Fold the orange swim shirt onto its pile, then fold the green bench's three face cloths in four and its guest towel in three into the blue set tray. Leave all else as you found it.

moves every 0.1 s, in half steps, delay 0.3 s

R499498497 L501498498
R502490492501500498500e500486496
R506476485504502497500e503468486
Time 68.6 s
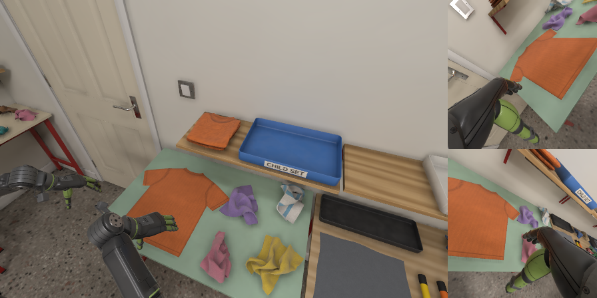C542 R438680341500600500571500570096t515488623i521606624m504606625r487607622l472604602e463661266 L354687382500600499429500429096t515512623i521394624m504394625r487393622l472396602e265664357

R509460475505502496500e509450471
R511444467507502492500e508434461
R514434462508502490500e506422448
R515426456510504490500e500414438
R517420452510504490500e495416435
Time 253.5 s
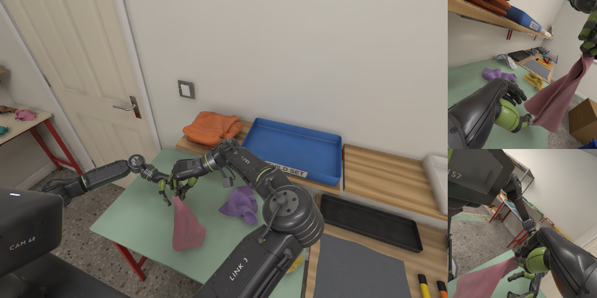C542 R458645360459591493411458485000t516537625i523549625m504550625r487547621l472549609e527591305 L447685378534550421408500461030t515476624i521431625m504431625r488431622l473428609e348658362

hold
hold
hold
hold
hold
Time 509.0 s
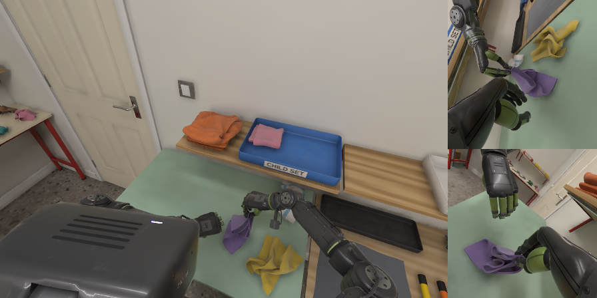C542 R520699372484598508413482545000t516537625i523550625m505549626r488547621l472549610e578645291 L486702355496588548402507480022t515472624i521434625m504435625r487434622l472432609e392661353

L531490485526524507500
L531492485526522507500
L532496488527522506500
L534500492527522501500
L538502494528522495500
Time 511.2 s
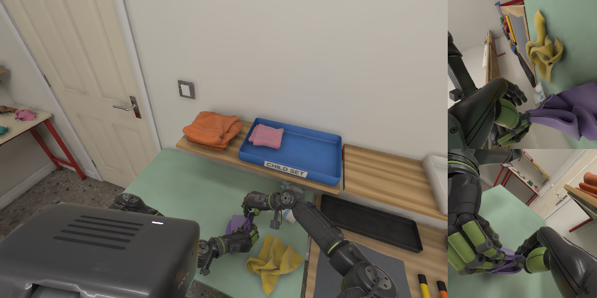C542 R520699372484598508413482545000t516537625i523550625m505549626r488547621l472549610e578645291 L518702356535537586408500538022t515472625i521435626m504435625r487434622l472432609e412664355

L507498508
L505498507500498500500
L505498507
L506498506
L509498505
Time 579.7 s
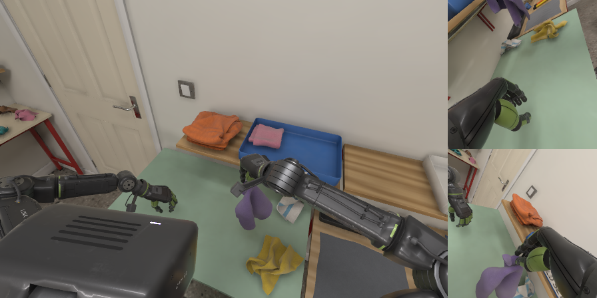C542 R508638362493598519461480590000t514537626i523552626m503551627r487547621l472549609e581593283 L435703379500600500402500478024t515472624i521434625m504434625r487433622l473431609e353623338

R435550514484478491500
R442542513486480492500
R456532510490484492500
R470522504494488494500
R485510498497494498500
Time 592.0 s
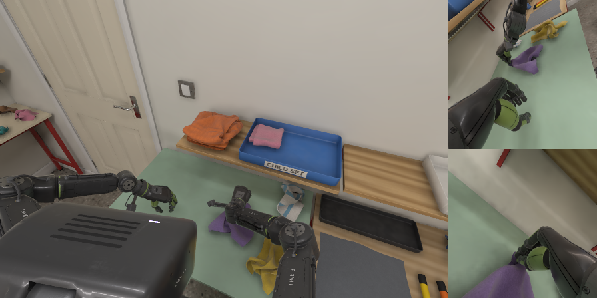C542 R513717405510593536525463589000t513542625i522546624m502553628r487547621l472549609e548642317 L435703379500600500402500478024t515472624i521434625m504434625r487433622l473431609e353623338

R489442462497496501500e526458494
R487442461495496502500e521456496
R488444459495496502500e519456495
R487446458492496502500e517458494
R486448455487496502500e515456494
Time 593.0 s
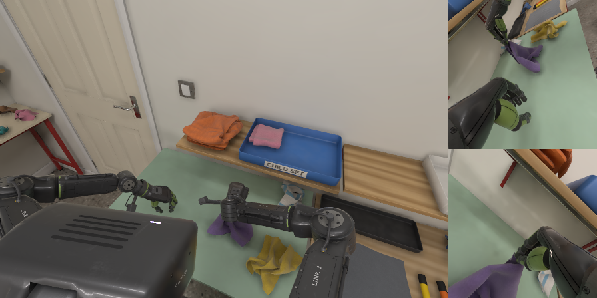C542 R505688383505597525520475595000t513542625i522546624m502553628r487547621l472549609e561619313 L435703379501600500402500478024t515472624i521434625m504434625r487433622l473431609e353623338

R483464449486494501500
R479476443483494502500
R479484440482494504500e497478496
R478498442483494502500
R480510445486494501500
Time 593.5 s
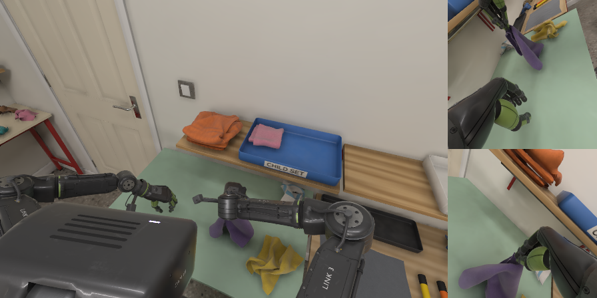C542 R501678372502599514516486598000t514542625i522546624m502553628r487547621l472549609e563611310 L435703379500600500402500478024t515472624i521434625m504434625r487433622l473431609e353623339

R480526450487494502500
R481538455490494501500
R482542458490494501500
R485538462493496501500e490520510
R489528471495496502500e492512507
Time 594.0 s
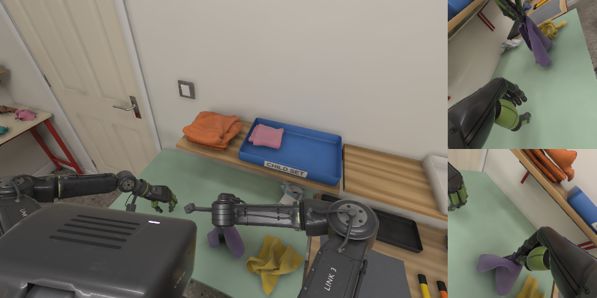C542 R494683356500600500510500599000t514542625i522546624m502553628r487547621l472549609e562612311 L435703379500600500402500478024t515472624i521434625m504434625r487433622l473431609e353623339

R491520479
R496510486497498501500
Ri498492496
R501498498500500500500
hold
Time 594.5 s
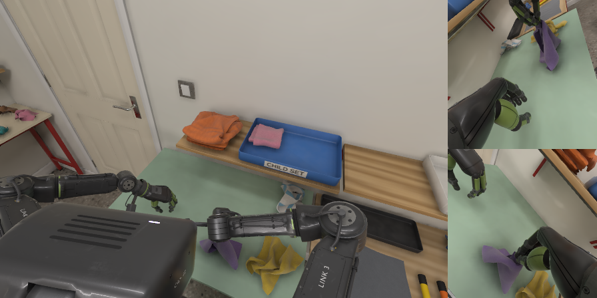C542 R490690349499600495507505600000t514542625i522546624m502553628r487547621l472549609e561615312 L435703379500600500402500478024t515472624i521434625m504434625r487433622l473431609e353623339

R501498498
hold
hold
hold
hold
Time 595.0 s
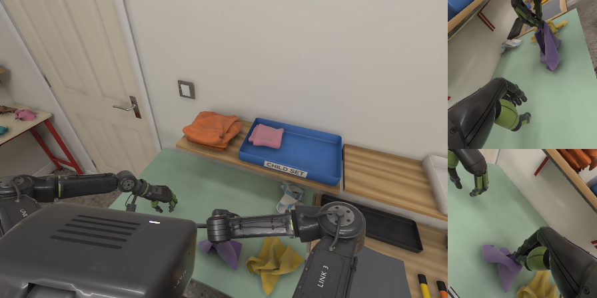C542 R490690349499600495507505600000t514542625i522546624m502553628r487547621l472549609e561615312 L435703379500600500402500478024t515472624i521434625m504434625r487433622l473431609e353623339

hold
R502498497
R502506488498498499500
R505516475498494499500
R507526463496492500500
R508532457495490502500
R509536455493488501500
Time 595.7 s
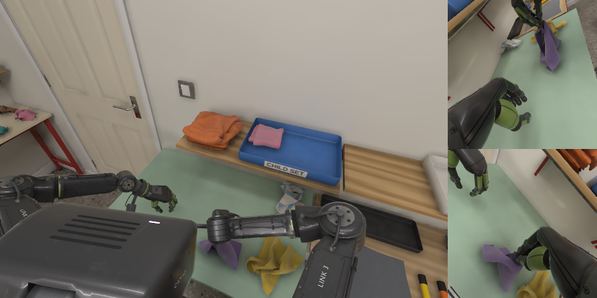C542 R491692347500600494505506600000t514542625i522546624m502553628r487547621l472549609e561616312 L435703379500600500402500478024t515472624i521434625m504434625r487433622l473431609e353623339

R510538457494486499500
R513542461494488499500e510518494
R512544466494488499500
R514546467494486499500
R513544468493488501500
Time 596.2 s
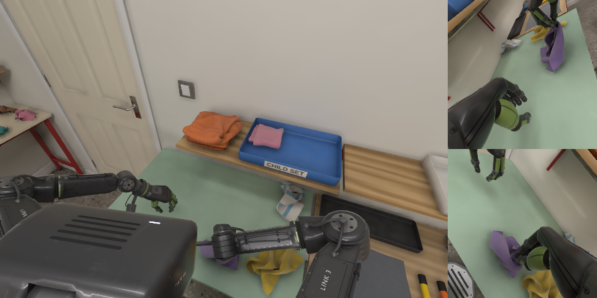C542 R493702336501599488495512599000t514542625i522546624m502553628r487547621l472549609e565622309 L435703379500600500402500478024t515472624i521434625m504434625r487433622l473431609e353623339

R513536473495490502500
R509528480497492501500
R505514487498496499500
hold
R501498498
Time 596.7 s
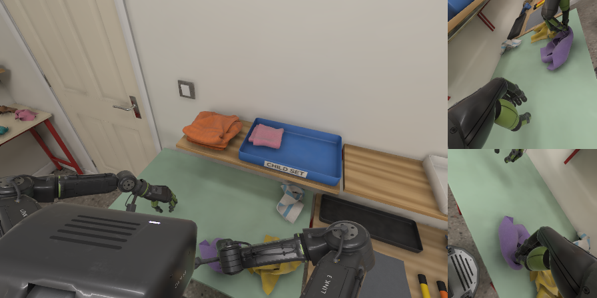C542 R496713329502599483484517597000t514542625i522547624m502553628r487547621l472549609e568629306 L435703379500600500402500478024t515472624i521434625m504434625r487433622l473431609e353623339

hold
L502498497t500501500i500499500m500499500l500499500
L508500493500506500500
R500500496500498500500 L518502489500512500500
R501504494 L528504486502520501500
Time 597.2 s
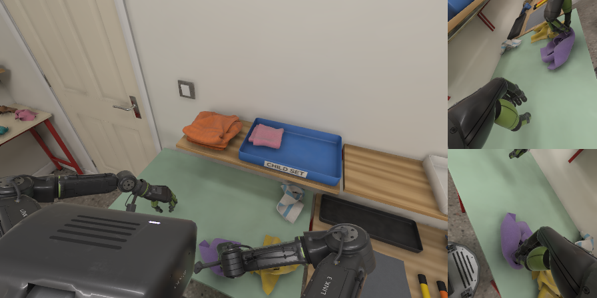C542 R496714328503598483484517597000t514542625i522547624m502553628r487547621l472549609e568629306 L435703379500600500402500478025t515473624i521434625m504433625r487433622l473431609e353623339

R501506494500498500500 L538506482502526501500
R501506494502496501500 L543508476500530500500
R499506493e499500502 L546510475500532500500
R500506491500496500500 L547510473500534500500
R499506493 L549510474500534500500
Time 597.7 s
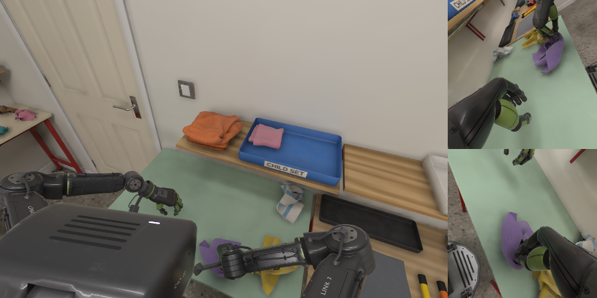C542 R496715327504599483482517597000t514542625i522547624m502553628r487547621l472549609e569630306 L442705375500600500400500498026t515473624i521433625m504433625r487433622l473431609e359624344

R499506493500496500500 L547510473500534500500
R500506491 L548510476500534500500e548510534
R500506491500496500500 L546510475500534500500e554510535
R499506493 L549510474500534500500
R500508491499496502500 L549518470500534500500
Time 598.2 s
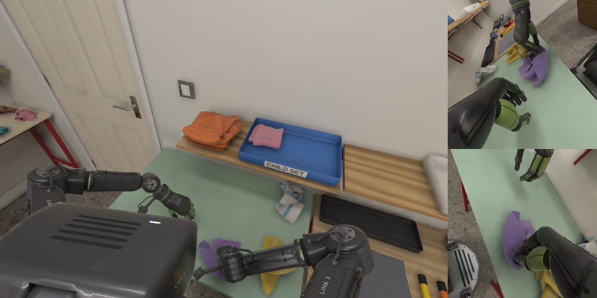C542 R496717326504599483479517596000t514542625i522547624m502553628r487547621l472549609e568631306 L456709368500600500405500533026t515473624i521433625m504433625r487433622l473431609e370627353

R500504491 L552520469500534500500
R500506491500496500500 L553524467502534501500
R499506493 L553526467502532501500
R499506493500498500500 L542530471500526500500e559524517
R499504493500498500500 L528532479500518500500e544520511
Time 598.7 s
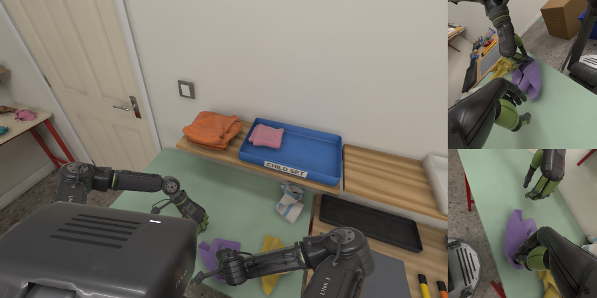C542 R496720324505598483475517595000t514542625i522547624m502553628r487547621l472549609e568632306 L470715360499600500421499561026t515473624i521433625m504433625r487433622l473431609e386633361

R498502495 L513530489500510500500e529520505
R499502497502498501500 L505524496
R499500497 L501512498
L499504497
hold
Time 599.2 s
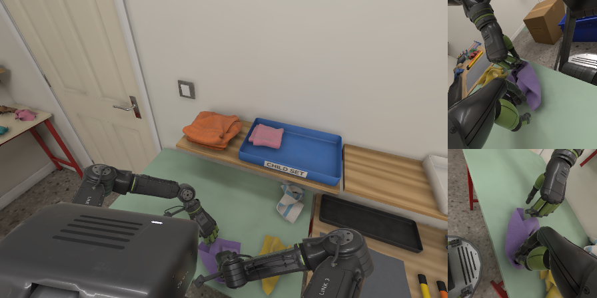C542 R496721323504599484473517595000t514542625i522547624m502553628r487547621l472549609e568634306 L475723357499600500429499570026t515473624i521433625m504433625r487433622l473431609e396638363

hold
R501494498t503519491i498494497m502492495r500502501l500502500
R499490497498500499500t502504497i499504501m502503498r499511502l498510501
R499488497t501486500i499518502m501511500r499523502l499523501
R499488497t501481501i499521501m501513499r500521500l501522500
Rt501477501i499522500m501513498r501514499
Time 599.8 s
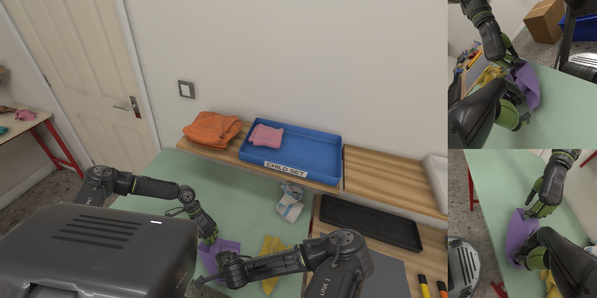C542 R496721323504599484473517595000t514542624i522548625m503553627r487548622l472550609e568633306 L475723357499600500428499570026t515473624i521433625m504433625r487433622l473431609e396638363

Rt500487500i499517498m501512497
Rt500496500i499511499m501510498
Rt500501500i499507499
hold
Ri500501500m500499500
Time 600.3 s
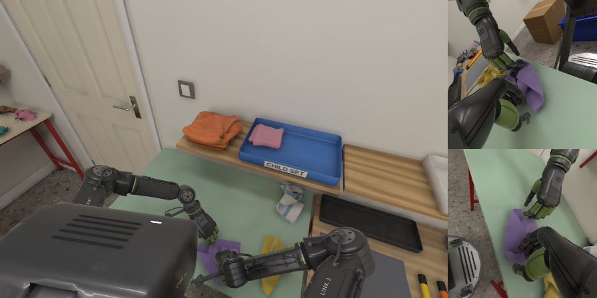C542 R496719323505598483473518595038t515520625i521574624m504573625r487572622l472573610e568632306 L475723357499600500428499570026t515473624i521433625m504433625r487433622l473431609e396638363

Ri500499501m500497500
Ri500497501m500496500
Ri500497501m500495501
Ri500497501m500496501
Ri500497501m500496501
Rm500497500
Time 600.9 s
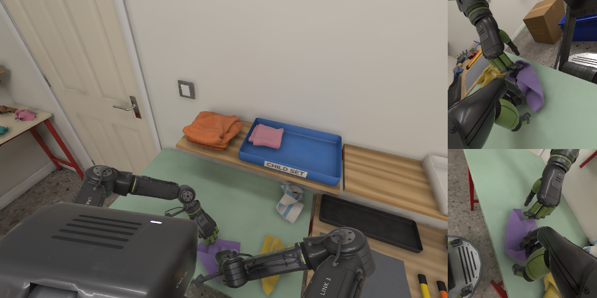C542 R496719323505598483473518595038t516522625i521575625m504575624r487572622l473574610e568632306 L475723357499600500428499570026t515473624i521433625m504433625r487433622l473431609e396638363

R499498497i500498500e506510494
Re517536477
R499500497e523560463
Re523568455
Re519568453
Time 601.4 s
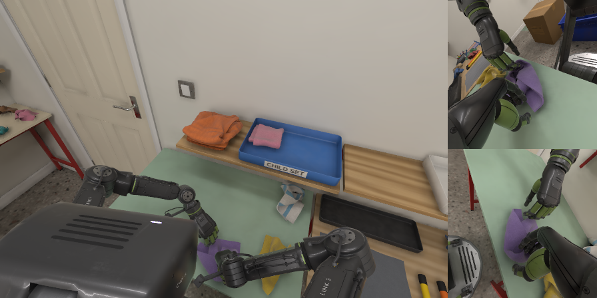C542 R495719323505598483473518595034t516522625i521571626m504571625r487572622l473574610e570635304 L475723357499600500428499570026t515473624i521433625m504433625r487433622l473431609e396639363

R501498498e512566454
Re507564454
Ri500501500m501500500e503562454
Re496560454
Rm500501500e491560454
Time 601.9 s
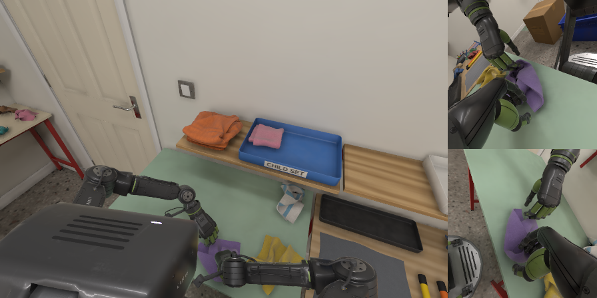C542 R495719323505598483473518595033t516522625i521571626m504570625r487572622l473574610e574653292 L475723357499600500428499570026t515473624i521433625m504433625r487433622l473431609e396638363

R500498500e487560454
Re482558454
Re480556454
R501494498502498501500m500500499e484540463
R504484500504492500500e500512479
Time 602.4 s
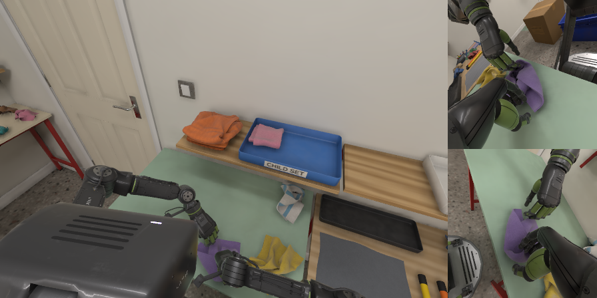C542 R496719323505598483473518595034t516522625i521572626m504571625r487572622l473574610e571669279 L475723357499600500428499570026t515473624i521433625m504433625r487433622l473431609e396638363

R512470502506486501500e518484492
R516456504510480503500i499500499e532468495
R520450509510474506500
R527456513509470505500
R532470520507466504500m500501501
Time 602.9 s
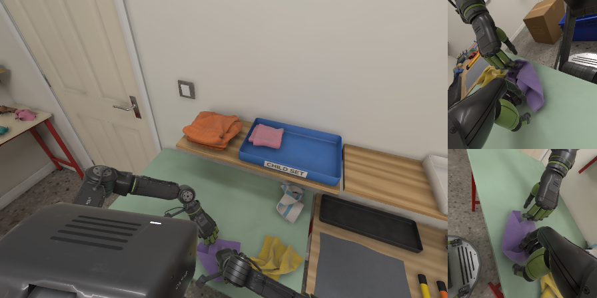C542 R498713324505599488464513592034t516522625i521572625m504571624r487572622l473574610e573671274 L475723357499600500428499570026t515473624i521433625m504433625r487433622l473431609e396638363

R535486528504464505500i500499500
R538496535503466504500
R538500535504466505500
R538500535504466505500i501499501
R540502536504466505500
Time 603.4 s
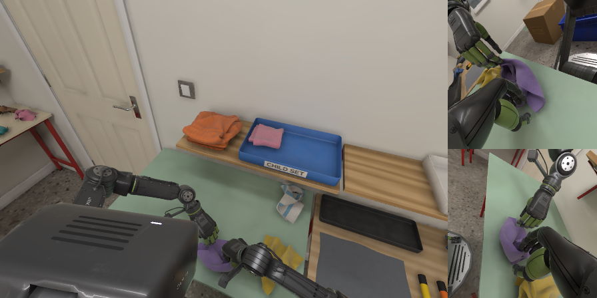C542 R507707331504600494437507577035t516522625i520572625m504572625r487572622l473574610e582659271 L475723357499600500428499570026t515473624i521433625m504433625r487433622l473431609e396638363

R538500535503466502500
R533500532503468502500
R527500526503474504500
R522500519503480504500m500499500 L498498499
R514498512502488501500
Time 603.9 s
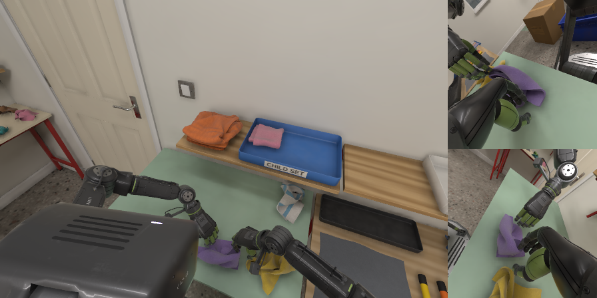C542 R517708341502600499416502554034t516522625i521571626m504572625r487572622l473574610e585653272 L475723357499600500428499570026t515473624i521433625m504433625r487433622l473431609e396638363

hold
R500498500501498498500
R499498497
R499498497500500500500
hold
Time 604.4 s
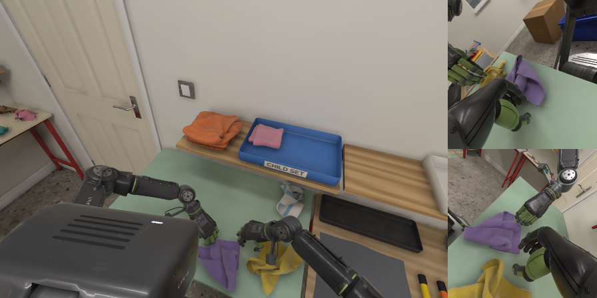C542 R520708344500600500411500546034t516522625i521571626m504571625r487572622l473574610e584653274 L475723357499600500428499570026t515473624i521433625m504433625r487433622l473431609e396638363

hold
R487508507500494500500t499501500r500499499l500499499 L497498494501494498500t500502500i500498500m500498500r500497500l500498500
R472520517500486500500 L495498488501488498500
R458532527500476500500r500499500 L491500483500484500500t500502500
R449540534502472501500t500501500 L488500480498480499500
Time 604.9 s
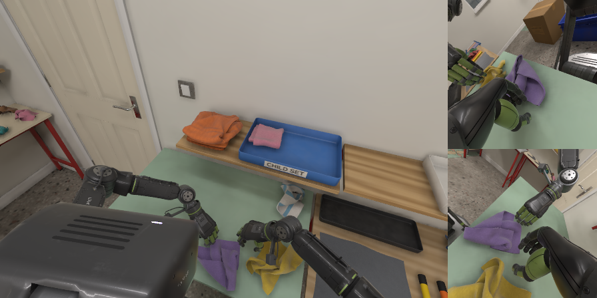C542 R519709345500600500410500543033t515522625i521571626m504571625r488571622l473573609e584653275 L474723356500600500426500568027t515474624i521432625m504432625r487431622l473430609e395638363

R449548534502474501500 L488504477499478497500
R456550530500478500500e450522552 L488508477501478498500
R468544521 L490512476502482501500
R481536510503496499500 L494512483500486500500e502496501
R493522501 L499508490
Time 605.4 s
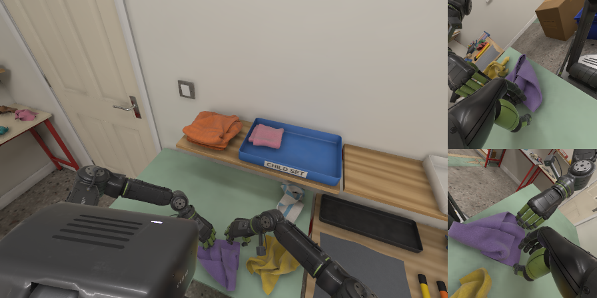C542 R507722354500600499402500522032t515523625i521571626m504571625r488571622l473573609e572660289 L472725351500600500415500553030t515475624i521431625m504431625r487430622l473429609e389637361

R498506499
hold
L499498497
R501500498
R501506498 L497506496
R502514497 L498514495
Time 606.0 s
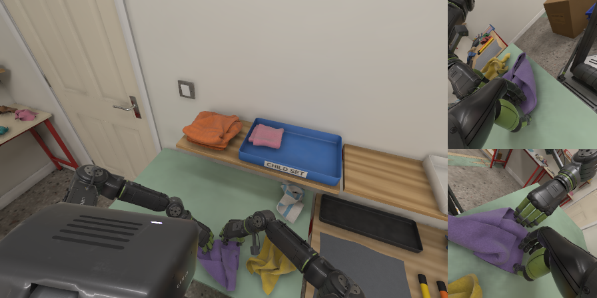C542 R505726355500600501402500521032t515523625i521571626m504571625r488571622l473573609e569662291 L471726349501600500413501549030t515475624i521431625m504431625r487430622l473429609e389636361

R502518497 L498516495
R502518497 L498514495502500501500
R499514497499502502500 L498512495
R499510497
R500508496498500499500i499500500 Li500498501m501498501
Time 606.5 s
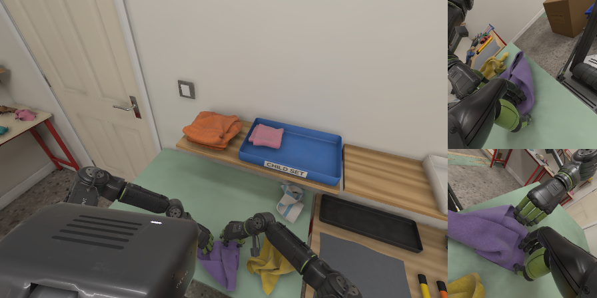C542 R505729355500600501402500521032t515523625i521571626m504571625r488571622l473573609e568664291 L471729349501600500413501549029t515475624i521432625m504431625r487430622l473429609e389638361

L497506498
R501506498 Li500497501m501498502
L495506497i500497501m500498502
Lm500498502
Rm500500501 L497506498i500497501m500497501
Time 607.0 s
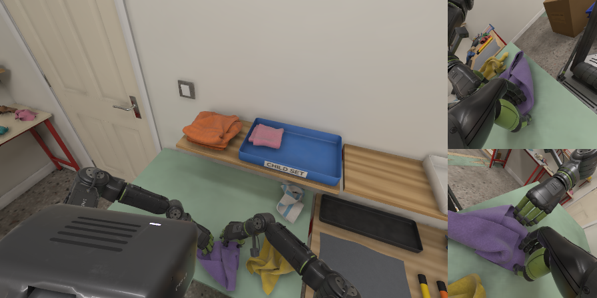C542 R505729355500600500402500522032t515523625i521570626m504571625r488571622l473573609e567664291 L471729349501600500413501549029t515475624i521432625m504432625r487430622l473429609e389638361

Rt501501499 Li500497501
Li500496501
Rt501506500i500495500m500494500r500494500l500495500 Lt500496500i500504500m500504500r500506500l500505500
Rt500504501 L497504496i500505500
R502504497i500494500m500494500r500494500l500495500 Lt500496500i500506500m500505500r500506500l500505500
Rt500505500i500494500m500494500r500494500l500495500 Lt500496500i500506500m500505500r500506500l500504500
Rt500506500i500494500m500494500r500494500 Li500506500m500505500r500506500l500504500
Rt500506500i500494500m500494500r500494500l500496500 L496504500t500497500i500507499m500505500r500506500l500504500
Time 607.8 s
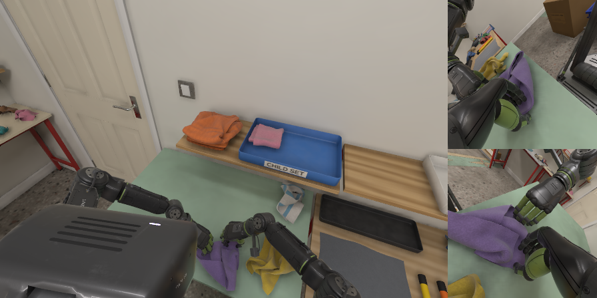C542 R505729355499600500402499522024t515526625i521566626m504565626r488565622l472568609e567664291 L471729348501600500413501549022t515472624i521435626m504435625r487436622l473434609e389638361

Rt500506500i500493500m500494500r500494500l500496500 Lt500496500i500507499m500505500r500506500l500504500
Rt500507500i500493500m500494500r500494500l500496500 Lt500496500i500506500m500505500r500506500l500504500
Rt500507499i500493499m500494499r500494500l500496500 Lt500496500i500504500m500504500r500506499l500504500
Rt500508499i500492499m500494499r500494500l500496500 Lt500496500i500505500m500504500r500506499l500504500
Rt500508499i500493499m500494500r500494499l500496500 Lt500496500i500506499m500504500r500506500l500504500
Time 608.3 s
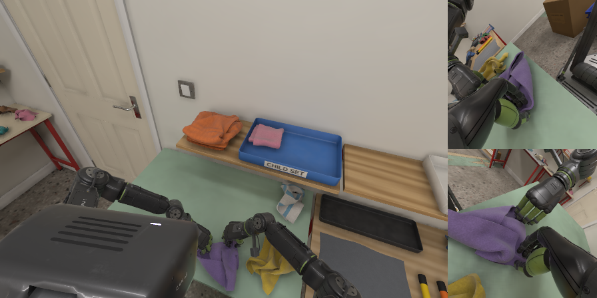C542 R505729355499600500402499522008t515533625i521557626m504556626r487556622l472561609e567664291 L471729348501600500413501549009t515466624i521443625m504443625r487445622l472440609e389638361

Rt500502499i500493498m500495500r500495499l500496500 Lt500495500i500506499m500505500l500504500
R502504497t500505498i500496498m500498499l500494500 Lt500493500i500506499m500505500l500504500
Rt500511497i500493498m500497498l501493500 Lt499497499i500506499m500506500l500505500
Rt501516496i499492497m501497498 L497504498t499494498i500503499m500502499l500505500
Rt501516496i499491497 Lt500488497i499506498m500503498
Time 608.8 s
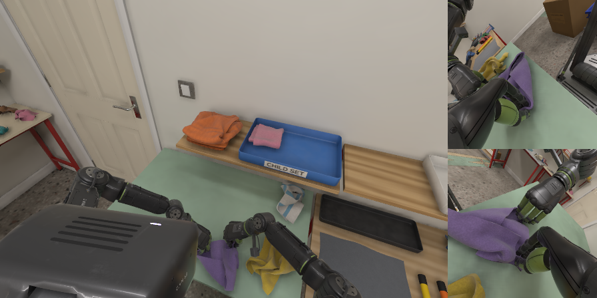C542 R505729355499600500402499522002t515534626i521552626m504551626r487548621l472555609e567664291 L471729348501600500413500549003t516465625i521448626m504446626r487453622l472446609e389638361

R500504496l500499500 L497504498499500502500t500483495i499507497m500503498
Li499508497
Lt500484495
hold
hold
